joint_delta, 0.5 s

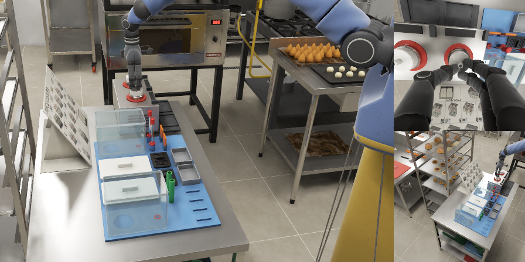R joints -6 122 -74 78 -7 48 47, 208 -1099 217, 3 7 -100, 69 72 7, 1, tips 0 -12 176, 15 16 179, -15 6 175. Torso joints 835. Base. Camera 1535 -42 1000, -75 -42 -51, -51 86 6

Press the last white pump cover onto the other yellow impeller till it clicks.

R500499500500500501500527t500483501i500506499m500514502 B500500500
